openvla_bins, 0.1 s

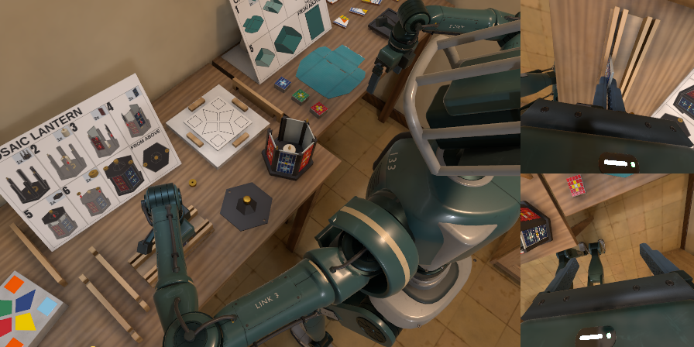R 350 -267 1123, -6 51 86, 74 -56 38, 110. L -206 159 977, -6 51 86, -74 -60 31, 5. Base. Camera 1039, 6 -51 -86

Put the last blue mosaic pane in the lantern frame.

128 128 128 128 128 128 255 128 125 123 128 128 128 1 128 128 128
